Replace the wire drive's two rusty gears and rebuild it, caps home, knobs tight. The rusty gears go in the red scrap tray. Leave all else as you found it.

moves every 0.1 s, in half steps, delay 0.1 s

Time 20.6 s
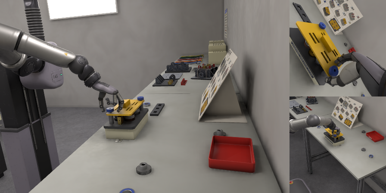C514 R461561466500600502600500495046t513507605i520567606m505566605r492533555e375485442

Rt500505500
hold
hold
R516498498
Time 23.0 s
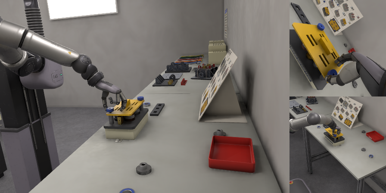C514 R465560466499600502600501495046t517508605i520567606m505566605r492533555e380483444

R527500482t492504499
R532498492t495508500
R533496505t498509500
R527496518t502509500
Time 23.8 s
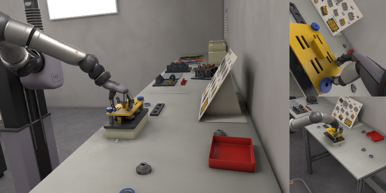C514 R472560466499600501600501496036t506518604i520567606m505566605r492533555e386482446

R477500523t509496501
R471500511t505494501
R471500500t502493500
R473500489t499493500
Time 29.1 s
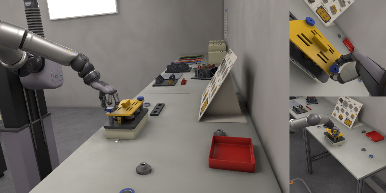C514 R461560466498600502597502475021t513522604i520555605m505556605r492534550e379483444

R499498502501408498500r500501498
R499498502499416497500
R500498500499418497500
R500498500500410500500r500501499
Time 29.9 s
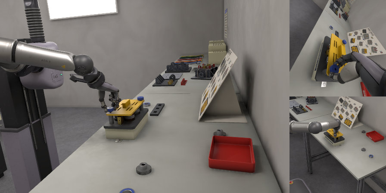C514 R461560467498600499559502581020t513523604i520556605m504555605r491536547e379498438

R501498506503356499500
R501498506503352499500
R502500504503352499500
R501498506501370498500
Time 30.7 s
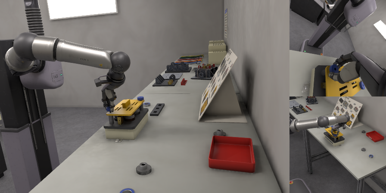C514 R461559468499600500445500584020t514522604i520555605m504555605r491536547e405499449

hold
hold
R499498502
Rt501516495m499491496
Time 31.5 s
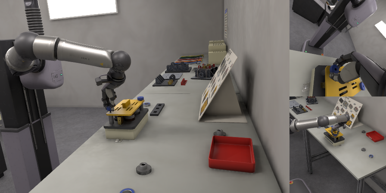C514 R461559467499600499445501583020t512522604i520555605m504555605r491536547e405499449

R497472501500506500500t502514496i499493498m501493497
R495466497500512500500t502513497m501494498
R493468496500520500500t502512497i499494499
R490476493500528500500t501511497
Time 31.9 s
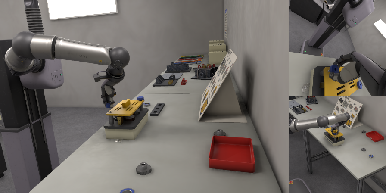C514 R460555467499600499449500586021t512522604i520555605m505555605r491536547e403498448

R488482489500536500500
R484490484500542500500m500494498
R482496480500546500500i499495498
R478504478500546500500
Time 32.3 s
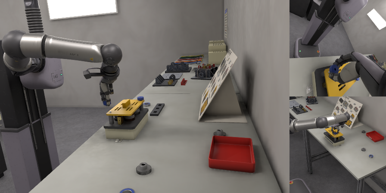C514 R458553464498600499470501595021t512522604i520555605m506555605r491536547e396497444

R477510477500546500500
R477516477500546500500t501510498
R477522477500546500500
R478526478500546500500
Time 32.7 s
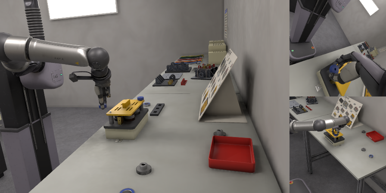C514 R455555460498600499496501600021t512521604i520555605m506555605r491536547e386499440

R480530479500546500500m499495498
R481534482500548500500
R482536483500548500500
R484538484501546498500
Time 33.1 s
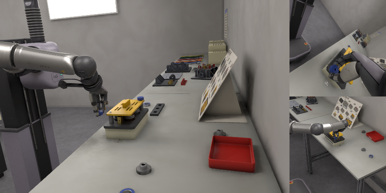C514 R452561456498600500523501597021t512521604i520555605m505555605r491536547e377502437

R487536487499546497500
R489538488498546499500
R490538491500546500500
R491540492500546500500
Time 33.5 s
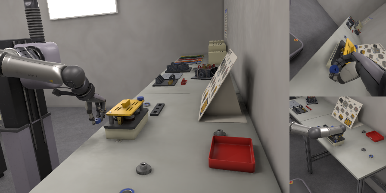C514 R450566454499600500545501589021t512521604i520555605m504555605r491536547e371505436

R491540492500546500500
R493542493500546500500
R493542496500546500500
R497540498500546500500
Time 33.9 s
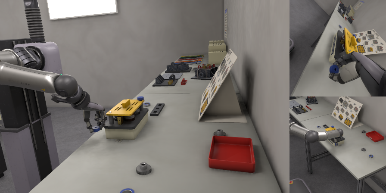C514 R449575452498600501570500572021t512521604i520555605m504555605r491536547e363510435

R497538501500546500500
R499532502498542499500
R499528502498534499500
R500524500500524500500
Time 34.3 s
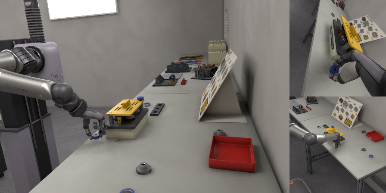C514 R448580452499600501584501554021t512521604i520555605m504555605r491536547e361512435

R500522500500516500500
R500522500
R499522502
R499516502
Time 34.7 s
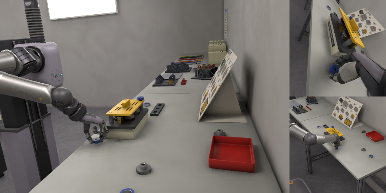C514 R448584451499600501589501546021t512521604i520555605m504555605r491536547e360513435

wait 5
R501500503
R501502503
hold
hold
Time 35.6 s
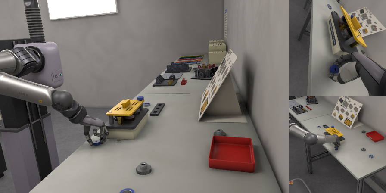C514 R448586451499600501589501547021t512521604i520555605m504555605r491536547e361513435

hold
R501500503t501506499i500498500m500498500
Rt500501500i500500501m500500501
Rt500498500i500502500m500502500
R502500501t500497500i500503500m500503500
Rt500496499i500504499m500504499
R500492500500502500500t500493500i500508500m500508500r500499502
R501462503500506500500i500507500m500508500r500499504
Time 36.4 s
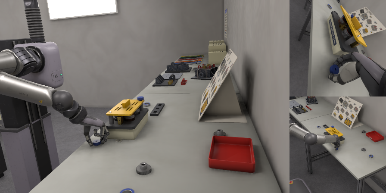C514 R448586451499600501589501547029t512517604i520559605m504559605r491536547e361512435

R501428506500512500500i500506500m501506500r500499504
R510392514500530500500r500499505
R519374522500552500500t501500500r500499504
R532368538499570502500
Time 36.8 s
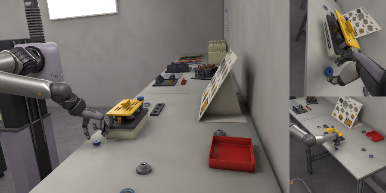C514 R449574452499600502593501538041t512512605i520566605m505566605r492534553e356515436

R543376554500582500500r500500502e540450498
R559392574498586499500e581408502
R570412589501588498500
R582436604501588498500
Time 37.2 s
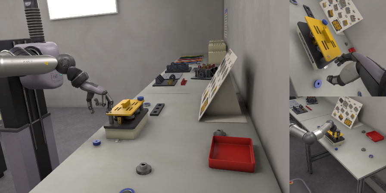C514 R456554461499600501600502493041t513513605i520566605m505566605r492534555e366503436

R589458611501590498500
R595482617499590497500
R596500618499588497500e692430623
R595518620499588497500e684468639
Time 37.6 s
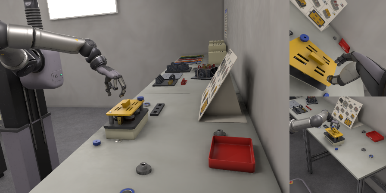C514 R471548478499600501584501445041t513513605i520566605m505566605r492534555e396483450

R590534616501586498500e667502646
R580548607501576498500e641528641
R566558588499564497500e610546623
R542556560499542497500
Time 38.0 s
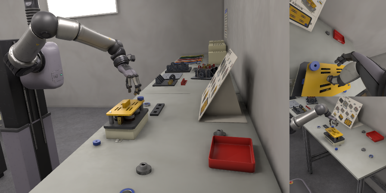C514 R485553496500600502549501413041t513513605i520566605m505566605r492534555e422485473

R520546531
R505528511
hold
hold
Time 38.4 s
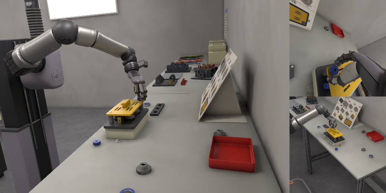C514 R489561501501600501536501407041t513513605i520566605m505566605r492534555e427490479

R499500502500500500500
hold
hold
Rt500505500i500495500m500495500
hold
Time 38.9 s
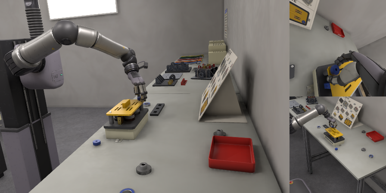C514 R489561501501600501536501407039t513513605i520565605m505565605r492534555e427490479

Rt500505500m500495500
Rt500505500i500496500m500495500
Rt500504500i500496500m500495500
Rt500504500i500496500m500495500
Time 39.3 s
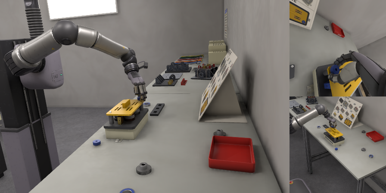C514 R489561501501600501536501407027t513520605i520559605m505558605r492534555e427490479

Rt500505500i500496500m500495500
Rt499500500i500496500m500501500
Ri500496501m500501500
Rt500502499i500501500m500498499
R499498502500476500500t501516496i499496499m500492498r500500499
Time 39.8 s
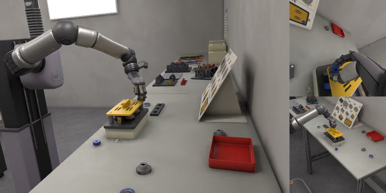C514 R489561501501600501536501407025t513520605i520555606m505558605r492534555e427490479

R499498502500436500500t502525492i498491497m499488496r500500497e473486458
R497496501500398500500t502525491i498489496m499488495
R497496501500376500500t502525491i499489496m500487495e443490413
R497496501500368500500t502528489i499488496m500486494r500500498
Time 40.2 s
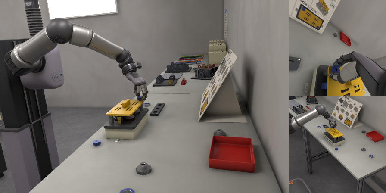C514 R490561502500600502574501433019t514523604i520554605m505556605r492534553e421487471

R497496501500366500500t501531487i498487496m500485494r500500498
R498496499499388497500t501532485i498487495m499484493r500500498
R498496499499430497500r500500498
R501496498499468497500r500500498
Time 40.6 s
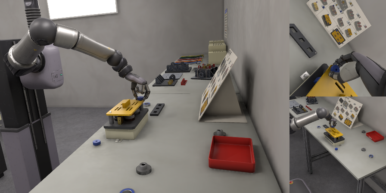C514 R489561502499600502599501487018t515524604i520553605m504556605r492534551e414488461

hold
Rt500530486r500501498
hold
Rt499524491i498490497m501488495
R502498497t499509498i499497499m501496499r500499501
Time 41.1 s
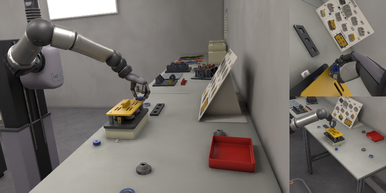C514 R489561502500600501600501496019t515524604i520554605m504556605r492535548e412489459

Rt500499500i500501500m500501500
R501500498t500499500i500502500m499502500
Rt500498500i500503500m499503500
Rt500498499i500504500m499504500
R502498501t498490499i500510500m500509500r500500503
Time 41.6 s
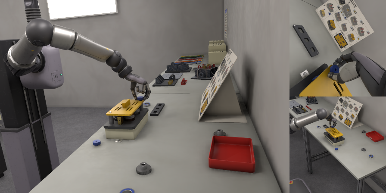C514 R490561501500600501600500495025t516520605i520557605m503559605r492534549e412489459

R516498501t497490499i500508500m501507500r500500504
R529496500t497493500m502504500r500500505e514512507
R532498492t498499500i500502500e513514506
R526498484r500500502
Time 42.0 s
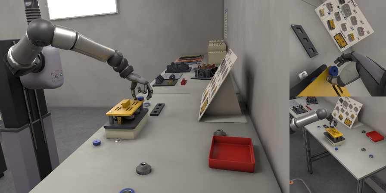C514 R492561501500600501600501495044t513509604i520565605m505566605r492534553e414490460

R522498478t500506500r500500501
R525498481t498510500r500500501
R530498491t498513500
R533498505t500516500
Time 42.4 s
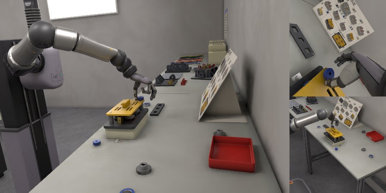C514 R496561498499600501600501495050t511503604i520566605m505566605r492534555e414491460

R528498519t503516500
R519498530t506513500
R506498533t507508500
R496498531500500500500t505501500
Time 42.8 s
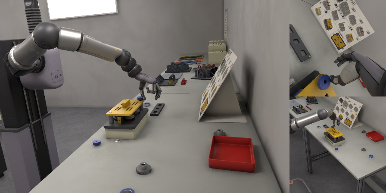C514 R500561500499600501600501496033t511520604i520566605m505566605r492534555e417491463

R486498524t502495500
R480496518t499492500
R474498509
R469500499t498491501
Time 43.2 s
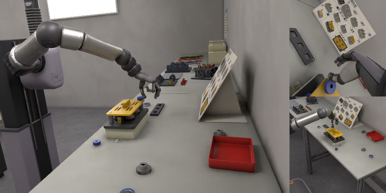C514 R498561504499600502600501496034t515519604i520566605m505566605r492534555e417490464

R470500487t497491501
R475502476t495490501
R488500468t493491500
R499500466t492494500
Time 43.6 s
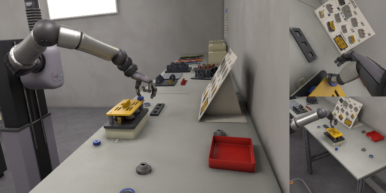C514 R494560503500600502600501495042t517511605i520566605m505566605r492534555e415489461

R513498470t492499499
R523500477t492504500
R528500490t495507500e512514503
R531498501t498510500
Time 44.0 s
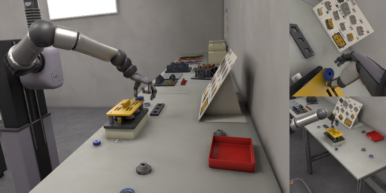C514 R496561498499600502600501495049t508504604i520566605m505566605r492534555e414490460

R525498517t502509500
R516498526t504508500
R505498532t506506500
R495498533t508503500
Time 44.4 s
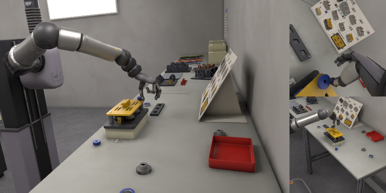C514 R500561499499600501600501496038t505515604i520566605m505566605r492534555e417491463

R484500530t509499501
R474500524t509495501
R469502513t507492501
R467502502t504490501
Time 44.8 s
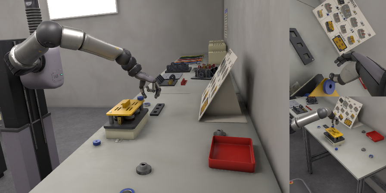C514 R498560504500600502600501496032t515521603i520566605m505566605r492534555e417490463

R476500496t500490501
Rt497492501
Rt495494500
Rt494496500
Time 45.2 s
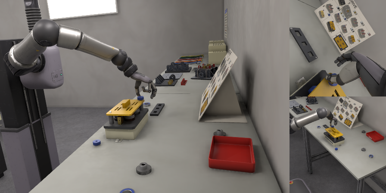C514 R495560504500600502600500496042t519511605i520566605m505566605r492534555e416489462

Rt493497500
Rt493499500
R494498494t493502500
R491498484
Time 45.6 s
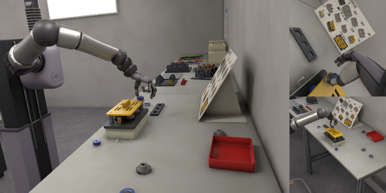C514 R495560504500600502600501495046t515508605i520566605m505566605r492534555e416489462

R492498476t493504499
R497500469t493505499
R509500470t492506499
R520498475t493509499
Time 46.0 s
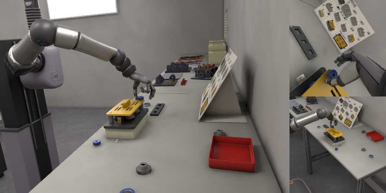C514 R493561500499600502600501495047t513506604i520566605m505566605r492534555e414489460

R528498487t496510499
R529498500t500509500
R525498512t503506500
R520498521t504504500
